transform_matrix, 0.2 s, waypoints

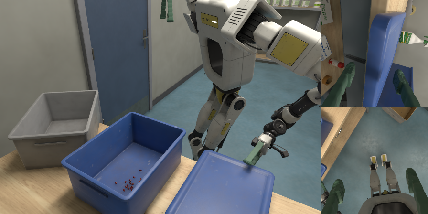R 353 34 542, 0 0 -100, 0 -100 0, 124. L 139 595 14, 82 47 -33, 26 20 94, 78. Camera 663 1147 680, -21 -84 -49, -97 24 1
right matrix: 1.000 0.000 0.001 0.353 0.000 -1.000 -0.002 0.034 0.001 0.002 -1.000 0.542; gripper: 0.124
left matrix: -0.506 0.260 0.822 0.139 0.861 0.203 0.466 0.595 -0.046 0.944 -0.327 0.014; gripper: 0.078

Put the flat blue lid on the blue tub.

right matrix: 1.000 0.000 0.000 0.354 0.000 -1.000 -0.002 0.034 0.000 0.002 -1.000 0.541
left matrix: -0.423 0.114 0.899 0.139 0.906 0.083 0.416 0.618 -0.027 0.990 -0.139 0.017; gripper: 0.068
